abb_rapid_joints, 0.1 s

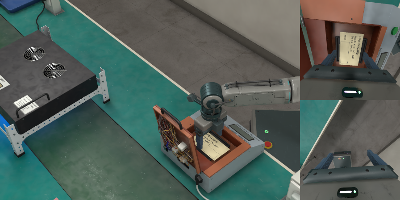R joints 48 0 68 0 -115 0, 725 -239 325, 0 0 -100, 0 -100 0, 110. L joints 5 38 81 38 -87 -51, 482 545 102, 1 0 -100, -70 -71 -1, 84. Torso joints 918. Camera 488 1674 1394, 12 -71 -70, -99 -11 -6
T_ROB_R: MoveAbsJ [47.9,0.0,67.6,-0.1,-115.5,0.0], vmax, fine, tool0;
T_ROB_R: g_MoveTo 110.0;
T_ROB_L: MoveAbsJ [5.4,38.5,80.6,38.4,-87.4,-50.6], vmax, fine, tool0;
T_ROB_L: g_MoveTo 84.2;
Set_torso [918.4];

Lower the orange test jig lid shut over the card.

T_ROB_L: MoveAbsJ [4.9,43.1,88.3,42.1,-92.5,-46.0], vmax, fine, tool0;
